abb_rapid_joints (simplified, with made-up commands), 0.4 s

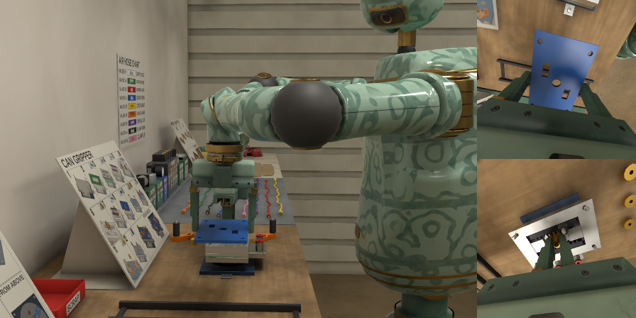R joints 104 11 -114 96 -107 79 -113, 437 -15 81, 1 0 -100, -12 -99 0, 13. L joints 94 48 -90 116 121 -109 16, 426 200 148, 1 1 -100, -100 -4 -2, 92. Torso joints 353. Base. Camera 324 1140 384, 8 -99 -12, -100 -8 0
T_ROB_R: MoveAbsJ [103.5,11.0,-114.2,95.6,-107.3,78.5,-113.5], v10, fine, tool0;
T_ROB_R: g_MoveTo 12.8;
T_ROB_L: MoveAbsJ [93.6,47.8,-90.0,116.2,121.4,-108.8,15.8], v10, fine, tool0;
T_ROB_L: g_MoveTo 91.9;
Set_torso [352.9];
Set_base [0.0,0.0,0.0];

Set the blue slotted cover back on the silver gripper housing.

T_ROB_R: MoveAbsJ [103.5,11.0,-114.2,95.6,-107.2,78.6,-113.6], v10, fine, tool0;
T_ROB_R: g_MoveTo 27.9;
T_ROB_L: MoveAbsJ [93.7,47.8,-90.0,116.2,121.6,-108.9,15.9], v10, fine, tool0;
T_ROB_L: g_MoveTo 81.4;
